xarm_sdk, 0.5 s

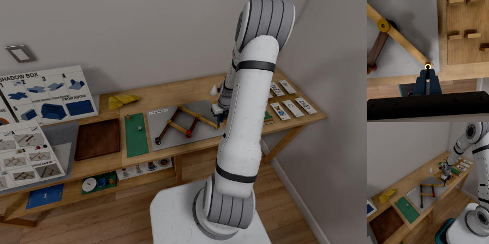R 472 -191 99, 0 0 -100, 1 -100 0, 6. Base. Head -14 53. Camera -4 132 803, 58 -14 -80, -24 -97 0
arm.set_servo_cartesian([472.2, -190.7, 99.4, 179.9, 0.0, 0.7])
arm.set_gripper_position(46)
base.move(0.0, 0.0, 0.0)
head.move(-13.9, 53.0)

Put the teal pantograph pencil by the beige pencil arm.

arm.set_servo_cartesian([472.5, -190.7, 92.8, 179.9, 0.0, 0.7])
arm.set_gripper_position(38)
